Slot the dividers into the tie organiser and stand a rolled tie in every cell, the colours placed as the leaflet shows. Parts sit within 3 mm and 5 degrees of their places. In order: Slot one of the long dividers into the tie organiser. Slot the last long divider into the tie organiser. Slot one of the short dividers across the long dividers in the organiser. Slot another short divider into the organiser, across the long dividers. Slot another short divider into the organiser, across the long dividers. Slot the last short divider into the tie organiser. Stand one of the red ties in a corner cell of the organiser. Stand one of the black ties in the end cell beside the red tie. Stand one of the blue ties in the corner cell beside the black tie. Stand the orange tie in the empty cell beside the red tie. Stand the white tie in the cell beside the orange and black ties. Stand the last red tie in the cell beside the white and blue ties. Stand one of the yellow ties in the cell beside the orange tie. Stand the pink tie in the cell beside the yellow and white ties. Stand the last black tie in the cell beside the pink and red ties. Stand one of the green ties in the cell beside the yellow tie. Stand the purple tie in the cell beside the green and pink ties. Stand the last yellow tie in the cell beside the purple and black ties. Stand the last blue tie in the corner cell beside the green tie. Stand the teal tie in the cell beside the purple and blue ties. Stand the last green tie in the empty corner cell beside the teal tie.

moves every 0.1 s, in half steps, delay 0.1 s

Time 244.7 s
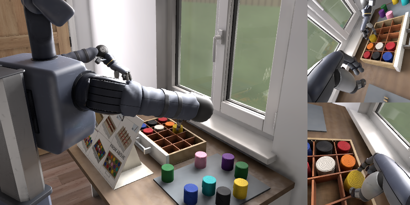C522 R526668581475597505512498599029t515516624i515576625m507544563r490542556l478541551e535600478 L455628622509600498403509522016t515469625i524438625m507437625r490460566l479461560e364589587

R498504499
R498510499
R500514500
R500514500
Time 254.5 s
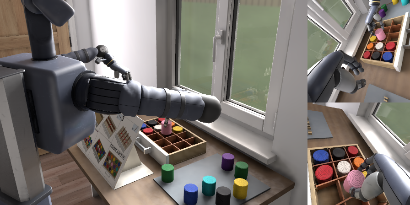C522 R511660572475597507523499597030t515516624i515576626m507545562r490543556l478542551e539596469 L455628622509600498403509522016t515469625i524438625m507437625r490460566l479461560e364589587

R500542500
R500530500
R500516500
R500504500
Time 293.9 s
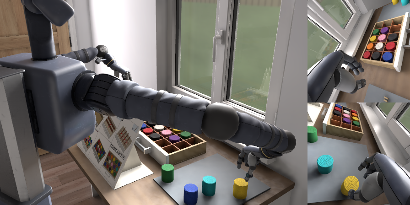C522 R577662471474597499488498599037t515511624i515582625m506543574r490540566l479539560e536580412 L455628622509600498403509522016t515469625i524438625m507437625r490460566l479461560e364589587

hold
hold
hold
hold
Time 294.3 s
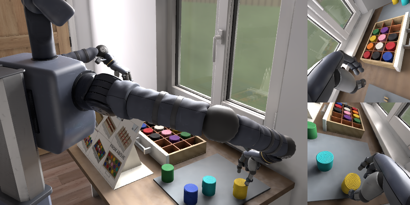C522 R577665472474597499488498599037t515511624i515582625m506543574r490540566l479539560e537582413 L455628622509600498403509522016t515469625i524438625m507437625r490460566l479461560e364589587

R497506498t500497500i500503500
R495514497
R495520497t500498500
R498522499
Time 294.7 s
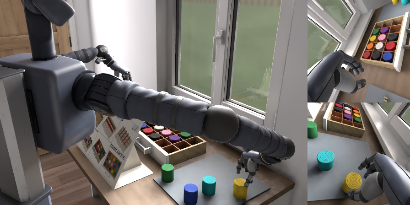C522 R576667471474597499488498599040t515509624i515584625m506543574r490540566l479539560e537582413 L455628622509600498403509522016t515469625i524438625m507437625r490460566l479461560e364589587

R500520500
R500516500
R500508500
hold
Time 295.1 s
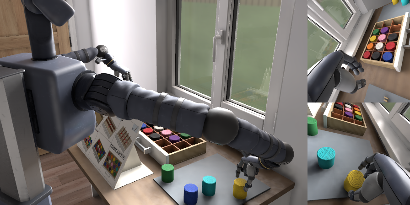C522 R576671471474597499488498599041t515508624i515585625m506543574r490540566l479539560e537584415 L455628622509600498403509522016t515469625i524438625m507437625r490460566l479461560e364589587

hold
Rt500505500i500495500
hold
Rt500505500i500495500
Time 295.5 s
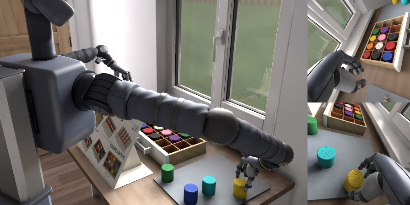C522 R576671471474597499488498599037t515511624i515582625m506543574r490540566l479539560e537585415 L455628622509600498403509522016t515469625i524438625m507437625r490460566l479461560e364589587

Rt500504500i500495500
Ri500495500
Rt500503500i500495500
Ri500497500l500500499
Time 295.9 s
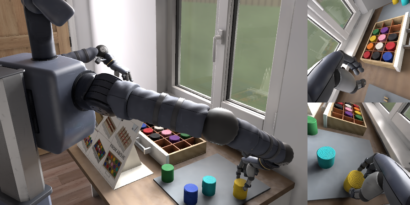C522 R576671471474597499488498599031t515514624i515577625m506543574r490540566l479539560e537585415 L455628622509600498403509522016t515469625i524438625m507437625r490460566l479461560e364589587

Rt500507499i501494499m500500498r500500498l500501498
Rt501512499i502489499m500500497r500500497l501500497
Rm500500497r500500497l501500497
Rt501512498i501488498m500500497r500500497
Rm500500497r500500497l500500497
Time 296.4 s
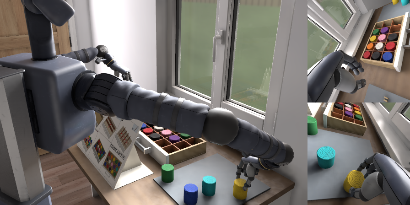C522 R576671471474597499488498599029t515516624i516577626m506543571r490540563l479539557e537585415 L455628622509600498403509522016t515469625i524438625m507437625r490460566l479461560e364589587

Rm500500497r500500497
Rm500500497r500501497l500500498
Rm500500497r500501497l500501498
R497488501
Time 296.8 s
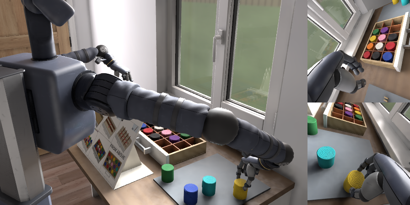C522 R576671471474597499488498599029t515515624i515576625m506543567r490541559l479539554e537585415 L455628622509600498403509522016t515469625i524438625m507437625r490460566l479461560e364589587

R497470501t501513499m500500497r500501498l500501498
R500446500
R500424500
R491418511m500501499r500501499l500501499
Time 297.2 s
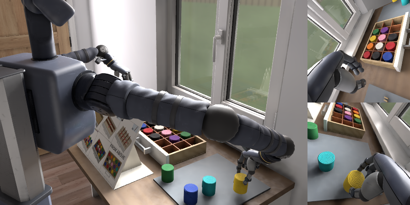C522 R576663471474597499488498599029t515516625i515576625m506543564r490542557l479540551e536581412 L455628622509600498403509522016t515469625i524438625m507437625r490460566l479461560e364589587

R468434533
R450458552499502502500
R443482562499504502500
R440496567500506500500
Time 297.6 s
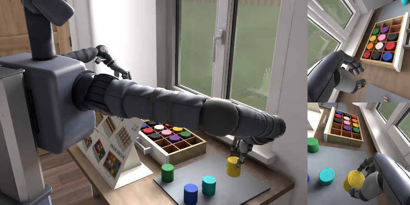C522 R568651479474597498489499599030t515516625i515576625m506544563r490542556l478541551e534574407 L455628622509600498403509522016t515469625i524438625m507437625r490460566l479461560e364589587

R439500569502506501500
R439500569502506501500
R439502569500506500500
R437500568500506500500
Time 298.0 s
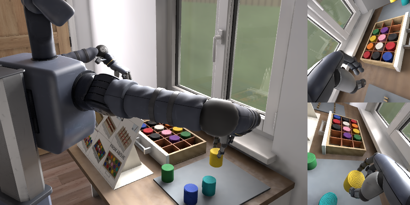C522 R555651495474597500494499600030t515516625i515576625m506544563r490542556l478541551e534575408 L455628622509600498403509522016t515469625i524438625m507437625r490460566l479461560e364589587

R437498568502506501500
R439498569502508501500
R440500567501508498500e514520528
R440500567501506498500e514518536
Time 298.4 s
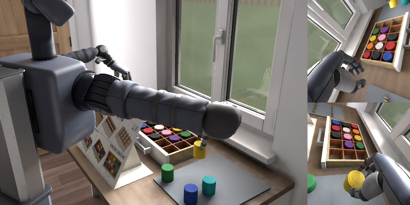C522 R541651510474596501499498600030t515516625i515576625m506544563r490542556l478541551e536579412 L455628622509600498403509522016t515469625i524438625m507437625r490460566l479461560e364589587

R437498568500506500500e516522541
R434500569500506500500e516526546
R436498570500506500500
R438498571500508500500
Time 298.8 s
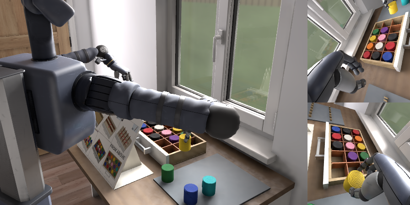C522 R527651525474597502503499600030t515516625i515576625m506544563r490542556l478541551e540584421 L455629622509600498403509522016t515469625i524438625m507437625r490460566l479461560e364589587

R438500571502508501500
R437500568502506501500
R438500566500506500500
R446502559500506500500
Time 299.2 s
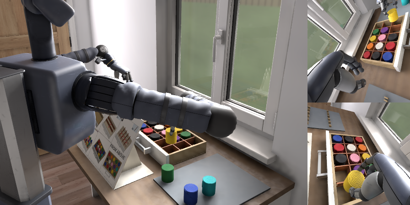C522 R513651541474597504508498600030t515516625i515576625m506544563r490542556l478541551e542591435 L455628622509600498403509522016t515469625i524438625m507437625r490460566l479461560e364589587

R458508546
R475522525
R489540508
R498550499
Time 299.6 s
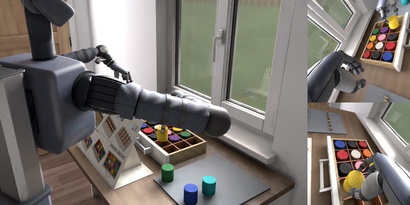C522 R505654549474597504510499599030t516516625i515576625m506544563r490542556l478541551e542597447 L455628623509600498403509522016t515469625i524438625m507437625r490460566l479461560e364589587

R500554500
R500548500
R501538498
R499522497
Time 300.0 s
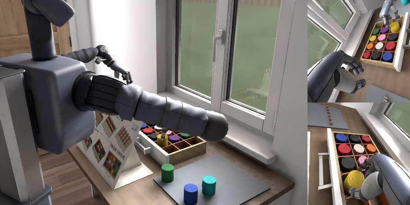C522 R505665549474596504510499599030t515516625i515576625m506544563r490542556l478541551e540602448 L455628622509600498403509522016t515469625i524438625m507437625r490460566l479461560e364589587

R498508499
hold
hold
R503506499e501494503
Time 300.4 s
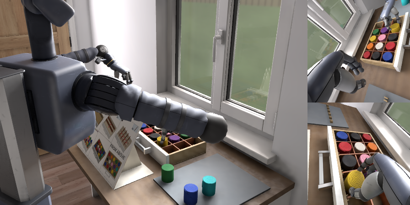C522 R505668549474596504510498599030t516516625i515576625m506544563r490542556l478541551e540603448 L455628622509600498403509522016t515469625i524438625m507437625r490460566l479461560e364589587

R504512500
R503514502
R499516502
R500512500
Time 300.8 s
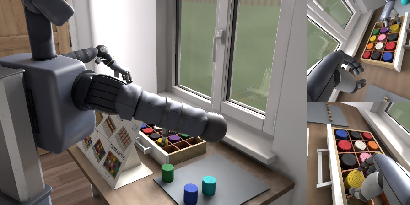C522 R506670549474596504510498599030t515516625i515576625m506544563r490542556l478541551e540603449 L455628622509600498403509522016t515469625i524438625m507437625r490460566l479461560e364589587

R500508500
hold
hold
hold
Rt500506499i501494499
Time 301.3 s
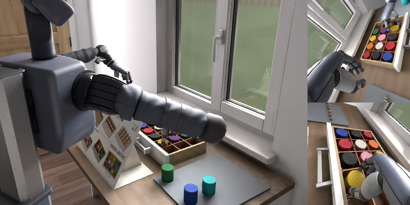C522 R506671549474597504510498599030t516516625i515576625m506544563r490542556l478541551e539604449 L455628622509600498403509522016t515469625i524438625m507437625r490460566l479461560e364589587

Rt499500500i500500501
Rt500499500i500501500
Rt500497500i500502500
Rt500496500i500503500
Ri500503500
Rt500497500
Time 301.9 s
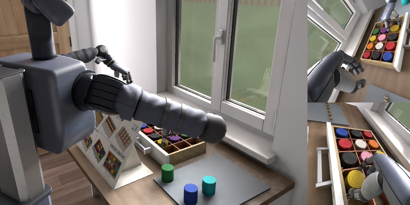C522 R506672549474597504510498599035t516512625i515580625m506544563r490542556l478541551e539604449 L455628622509600498403509522016t515469625i524438625m507437625r490460566l479461560e364589587

Rt500497500
Rt500497500i500502500
Rt500496500
hold
Ri500503500
Rt499496500
R498494499t499495500
R499482497
R499470497
R500458500t501499500i500499500m500500502r500499501l500499501
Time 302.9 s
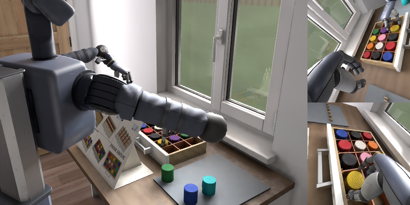C522 R506669549474597504510498599040t515508625i515583625m506544563r490542556l478541551e540603449 L455628622509600498403509522016t515469625i524438625m507437625r490460566l479461560e364589587

R508452486t500502500m500499506r500497503l501497503
R524448461t500503500m500498507r500499506l500498505
R539458439500508500500m500499507r500499505
R545480427500518500500t500502500m500500505l500500502
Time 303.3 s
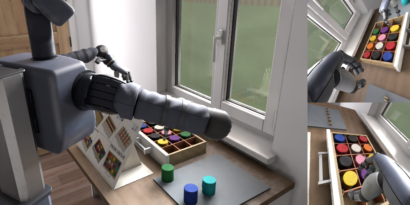C522 R509659544475597505511498599038t515510625i515582625m506543569r490540561l478539555e541598443 L455629623509600498403509522016t515469625i524438625m507437625r490460566l479461560e364589587

R548498419500524500500r500500502l500501503
R547500416500526500500m500501502r500500502
R536500415500524500500r500500502
R519500412499520502500r500500503l501499502
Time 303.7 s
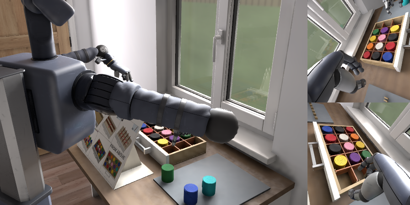C522 R520657526476597510529498596037t515511625i515582625m506543574r490540564l478540558e540589424 L455628622509600498403509522016t515469625i524438625m507437625r490460566l479461560e364589587

R512500408499518502500
R512502406498518499500
R513502407498520499500
R512502408500520500500
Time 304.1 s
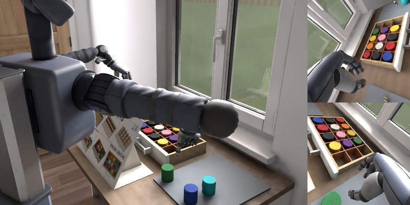C522 R523657505478597513543498590037t515511625i515582625m506544574r490540566l479539560e534576408 L455628622509600498403509522016t515469625i524438625m507437625r490460566l479461560e364589587

R512500408499518502500e456444443
R514498409499518502500
R512498408500518500500
R511502407500518500500
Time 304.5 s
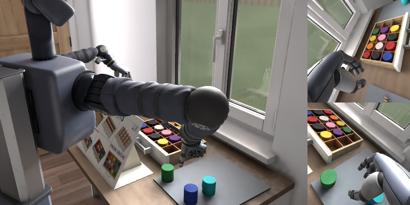C522 R526657485480597516556498583037t515511625i515582625m506544574r490540566l479539560e525563395 L455628622509600498403509522016t515469625i524438625m507437625r490460566l479461560e364589587

R511508410500516500500
R512516413500512500500
R508526433499508502500
R503538470
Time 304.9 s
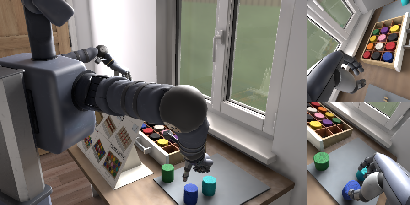C522 R528659466482597518565498576037t515511625i515582625m506544574r490540566l479539560e511558383 L455628622509600498403509522016t515469625i524438625m507437625r490460566l479461560e364589587

R500534496
R501516503
hold
hold
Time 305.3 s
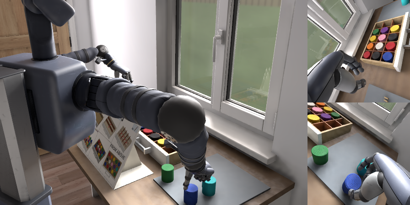C522 R529665464481596518565499576037t515511625i515582625m506544574r490540566l479539560e509563381 L455629622509600498403509522016t515469625i524438625m507437625r490460566l479461560e364589587

hold
R500500500
R500504500t500497500i500503500
R502512501
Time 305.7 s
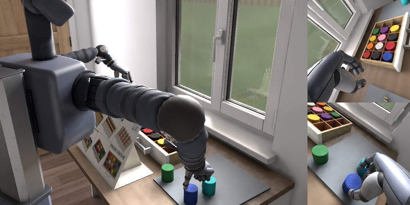C522 R529665464481596518565499576037t515511625i515582625m506544574r490540566l479539560e509563381 L455628622509600498403509522016t515469625i524438625m507437625r490460566l479461560e364589587

R502518501i500503500
R502524501
R502524501
R500520500
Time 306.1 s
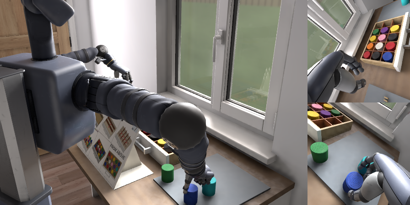C522 R529669464481596518565499576041t515508625i515585625m506544574r490540566l479539560e510567381 L455628622509600498403509522016t515469625i524438625m507437625r490460566l479461560e364589587

R500512500
R500504500
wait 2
Rt500505500i500495500
hold
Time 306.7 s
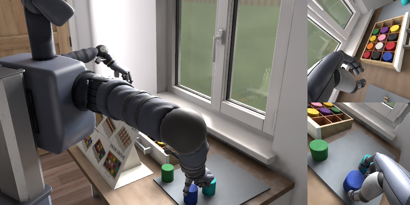C522 R529672464481596518565499576041t515508625i515585625m506544574r490540566l479539560e511570381 L455628622509600498403509522016t515469625i524438625m507437625r490460566l479461560e364589587

Ri500495500
Rt500503500i500495500
Rt500503500i500495500
Rt500503500i500495500
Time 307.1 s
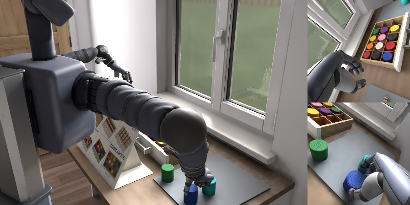C522 R529672464481597518565499576033t515513625i515579625m506544574r490540566l479539560e511570381 L455628622509600498403509522016t515469625i524438625m507437625r490460566l479461560e364589587

Rt500500499i500499500
Rt500505499i500495499m500500499r500500499l500500499
Rt501510499i501491499m500500497r500500497l500500497
Rt501512499i501489498l501500497
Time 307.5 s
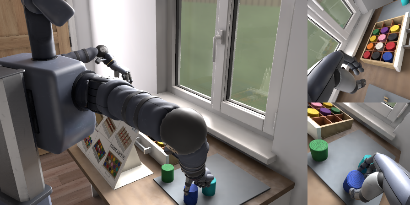C522 R529672464481597518565499576031t515514624i515576625m506544573r490540566l479539559e511570381 L455628622509600498403509522016t515469625i524438625m507437625r490460566l479461560e364589587

Rm500500497r500500497
Rt500512498i501488498m500500497r500500497l501501497
Rm500500497
Rm500500497r500500497l500500498
Rt501512499m500500497r500500497l500500498
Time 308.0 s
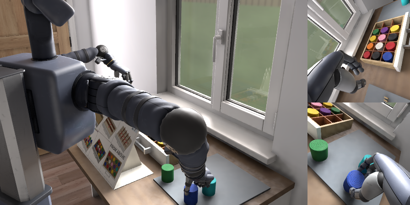C522 R529672464481597518565499576030t515515624i515576625m506544569r491540561l480540555e511570381 L455628622509600498403509522016t515469625i524438625m507437625r490460566l479461560e364589587

R498488499
R498470499m500500497r499501498l500501498
R498448499
R500424500
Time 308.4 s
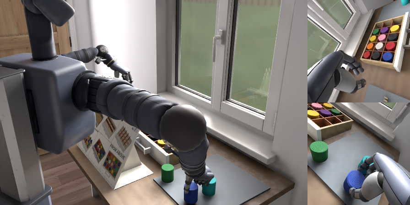C522 R529668464481596518565499576030t515515624i515576625m506544565r490540558l479540553e510566381 L455628622509600498403509522016t515469625i524438625m507437625r490460566l479461560e364589587

R503420515m500501498r500501499l500501499
R506434542500502500500
R510458560500510500500
R510484565500518500500r500501499
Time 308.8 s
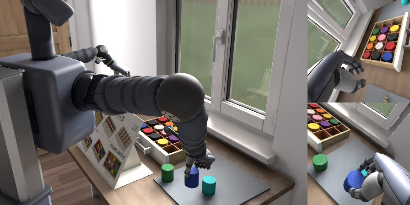C522 R530653468481597518566499575030t515515624i515576625m506545563r490541557l479541551e510551385 L455628622509600498403509522016t515469625i524438625m507437625r490460566l479461560e364589587

R509498562501522498500
R510500560501526498500
R508498559500526500500
R507498561500526500500
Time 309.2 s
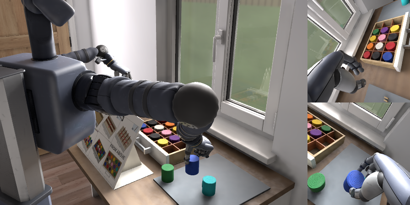C522 R532651482485597521577498564030t515515624i515576625m506545562r490542556l478541551e518560389 L455628622509600498403509522016t515469625i524438625m507437625r490460566l479461560e364589587

R509500562500526500500
R511500563501524498500
R511500563501524498500
R510500563500526500500
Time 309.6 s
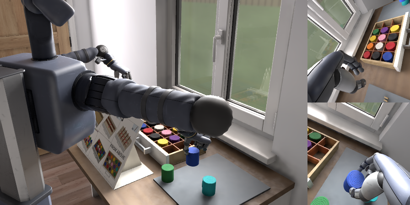C522 R534651496489597524588498548030t515515624i515576625m506545562r490542556l478541551e529571400 L455628622509600498403509522016t515469625i524438625m507437625r490460566l479461560e364589587

R510500565500526500500
R508500564498524499500
R507498561498524499500
R507498561500526500500
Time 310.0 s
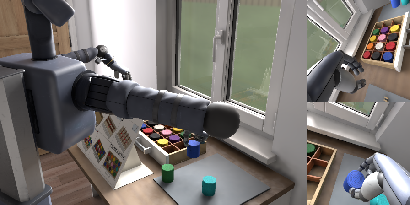C522 R536651510494597525595499530030t515515624i515576625m506545562r490542556l478541551e538581416 L455628622509600498403509522016t515469625i524438625m507437625r490460566l479461560e364589587

R509498562501526498500
R509500562501524498500
R509500562500524500500e508524587
R506500563500526500500e506520588
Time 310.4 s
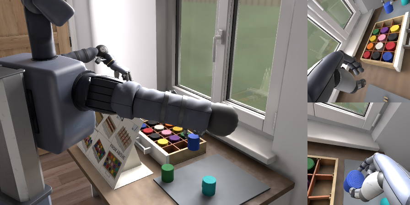C522 R539651524499596526599498511030t515515624i515576625m506545562r490542556l478541551e542589435 L455628622509600498403509522016t515469625i524438625m507437625r490460566l479461560e364589587

R506498563500526500500e500520587
R507498561500526500500
R509498562500524500500
R508500559498524499500
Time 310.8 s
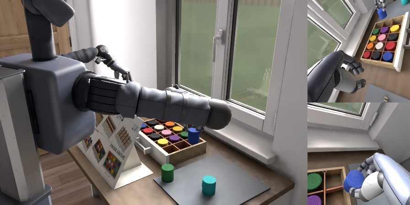C522 R540651538504597526600499491030t515515624i515576625m506545562r490542556l478541551e542594453 L455628622509600498403509522016t515469625i524438625m507437625r490460566l479461560e364589587

R508504555499520497500
R507514545501510498500
R504526530
R502542513
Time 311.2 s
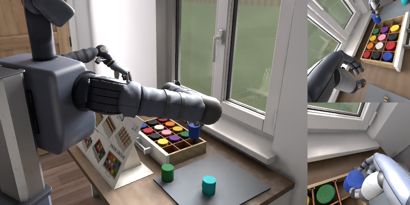C522 R542652550508597524597498477030t515515624i515576625m506545562r490542556l478541551e539597468 L455629623509600498403509522016t515469625i524438625m507437625r490460566l479461560e364589587

R501550503500500500500e492516507
R500554500e493516505
R500546500e494516503
R498538499
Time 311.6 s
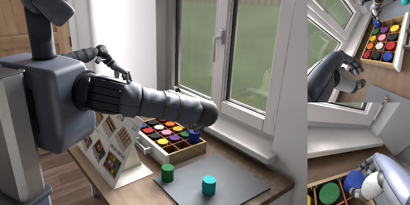C522 R543662552508597524597498477030t515515624i515576625m506545562r490542556l478541551e537601471 L455628622509600498403509522016t515469625i524438625m507437625r490460566l479461560e364589587

R500522500
hold
hold
hold
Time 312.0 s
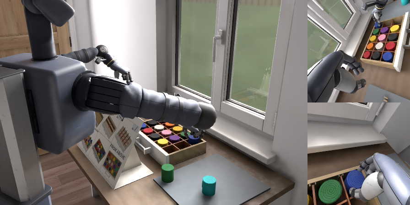C522 R543668552508597524597498477030t515515624i515576625m506545562r490542556l478541551e536603471 L455628622509600498403509522016t515469625i524438625m507437625r490460566l479461560e364589587

R499506497
R500512496
R500514496
R499512497
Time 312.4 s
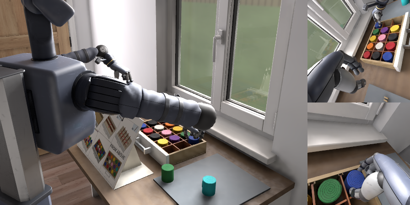C522 R543669552508597524597498477030t515515624i515576625m506545562r490542556l478541551e536604471 L455628622509600498403509522016t515469625i524438625m507437625r490460566l479461560e364589587

R498508499
R500506500
Rt502512499r499501499l500501500
hold
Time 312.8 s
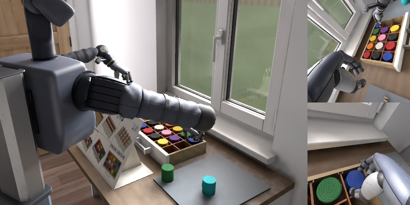C522 R543672551508597525597498477030t515515624i515576625m506545562r490542556l478541551e536605471 L455628622509600498403509522016t515469625i524438625m507437625r490460566l479461560e364589587

hold
R500502500t501509499i501491499
Rt500503500i500497500
Rt500499500i500501500
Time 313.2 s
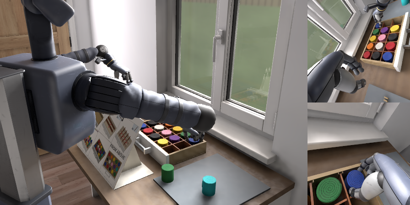C522 R543672551507597525597498477030t515515624i515576625m506545562r489543556l478542551e536605471 L455628622509600498403509522016t515469625i524438625m507437625r490460566l479461560e364589587

Rt500498500i500502500
Rt500497500i500503500
Rt500496500i500503500
Rt500498500i500503500m500500501r500500501
Rm500499505r500499502l501498503
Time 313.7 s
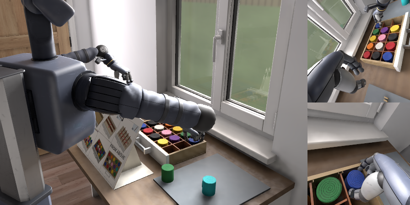C522 R543672551507597524597498477035t515512625i515580625m506545562r489543556l478542551e536605471 L455628622509600498403509522016t515469625i524438625m507437625r490460566l479461560e364589587

hold
Ri500502500r500500502
Rr500500502l500500501
Rt499499500
